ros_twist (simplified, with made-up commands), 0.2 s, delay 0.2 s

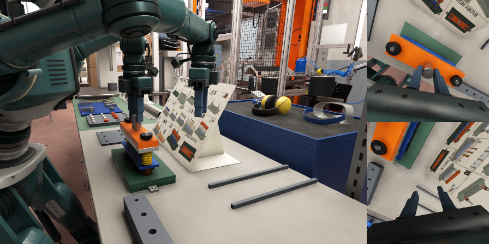R 511 -105 197, 0 0 -100, 48 88 0, 46. L 328 -38 169, 0 0 -100, 53 -85 0, 27. Base. Camera 335 -742 337, 19 95 -25, 98 -19 1

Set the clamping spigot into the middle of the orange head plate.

right_twist: {linear: {x: 0.000, y: 0.000, z: 0.000}, angular: {x: 0.00, y: 0.00, z: 0.00}}
right_gripper: {position: 0.046}
left_twist: {linear: {x: 0.002, y: -0.001, z: 0.004}, angular: {x: 0.00, y: 0.00, z: -1.97}}
left_gripper: {position: 0.014}
cmd_vel: {linear: {x: 0.000, y: 0.000}, angular: {z: 0.00}}
